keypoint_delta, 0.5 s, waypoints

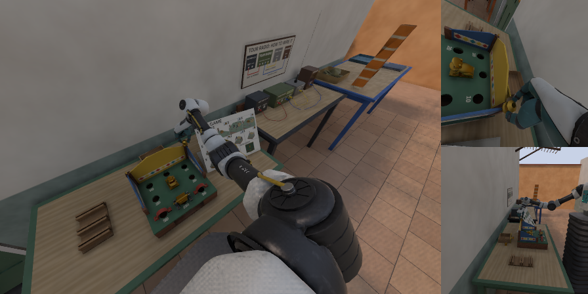R -202 570 594, 0 100 1, -100 1 -7, 13, tips 16 28 125, 16 65 126, 7 45 69, -10 42 62, -22 41 56. Base. Head -46 46. Camera 784, 0 72 69, 100 0 0

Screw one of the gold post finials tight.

R500500499505499501495499500t490498500i510502500m500500499r500500500l501500499 B500500500
